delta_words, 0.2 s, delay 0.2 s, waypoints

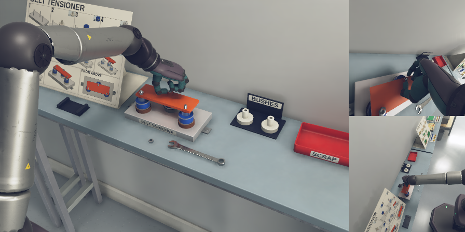R -48 683 923, -2 100 0, 96 2 29, 9, tips 18 30 107, 18 64 108, 7 43 73, -10 40 64, -22 39 58. Base. Camera 1641, -4 64 77, 100 6 0

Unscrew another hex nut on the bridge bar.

R left 1 away 1 tipnear 1 cw 32 tipright 1 open 1t500500500i500500500m500500501r500500501l500500500 B500500500
